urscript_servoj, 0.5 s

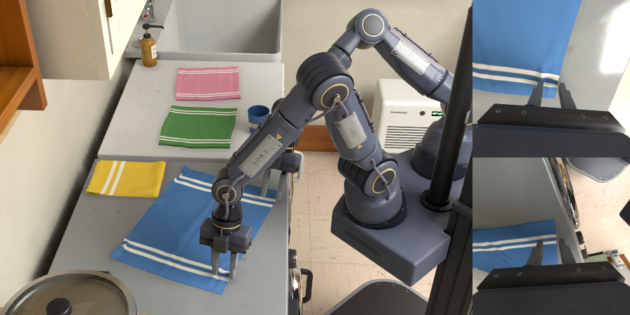R joints -38 68 28 83 -23 37 -44, 283 304 25, -20 42 -88, -91 -42 0, 31. L joints 79 10 13 114 -35 35 79, 156 576 24, -11 18 -98, -86 -51 0, 31. Torso joints 492. Camera -645 1219 1117, 61 -52 -60, -66 -75 -1
servoj([-0.6641, 1.1876, 0.4935, 1.4436, -0.4026, 0.6527, -0.7633]) # right
rq_move(182) # right
servoj([1.3862, 0.1733, 0.2197, 1.9828, -0.6029, 0.6127, 1.3831]) # left
rq_move(184) # left
set_torso([0.492])

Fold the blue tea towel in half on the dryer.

servoj([-0.6623, 1.2021, 0.4852, 1.4492, -0.4082, 0.6301, -0.7631]) # right
rq_move(189) # right
servoj([1.4291, 0.2005, 0.2676, 1.9900, -0.6576, 0.5926, 1.4397]) # left
rq_move(191) # left
